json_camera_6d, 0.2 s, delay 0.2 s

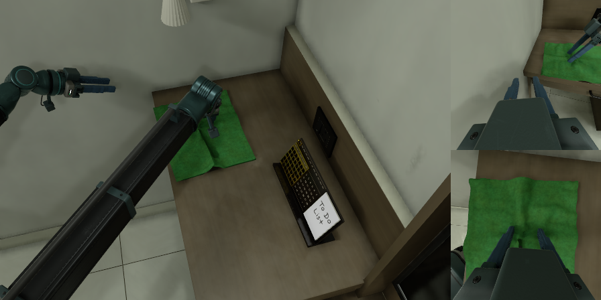R -72 -82 1191, -10 25 96, 97 -21 15, 51. L -344 -191 1154, 71 -8 70, 57 65 -51, 30. Camera 1706, 0 -61 -80
{"right": {"position": [-0.072, -0.082, 1.191], "rotation": [-0.237, -0.947, 0.217, 0.966, -0.207, 0.155], "gripper": 0.051}, "left": {"position": [-0.344, -0.191, 1.154], "rotation": [0.414, -0.756, -0.506, 0.568, 0.649, -0.505], "gripper": 0.030}}

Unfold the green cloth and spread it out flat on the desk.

{"right": {"position": [-0.057, -0.086, 1.180], "rotation": [-0.226, -0.969, 0.097, 0.966, -0.210, 0.152], "gripper": 0.052}, "left": {"position": [-0.343, -0.190, 1.155], "rotation": [0.414, -0.756, -0.507, 0.568, 0.650, -0.505], "gripper": 0.030}}
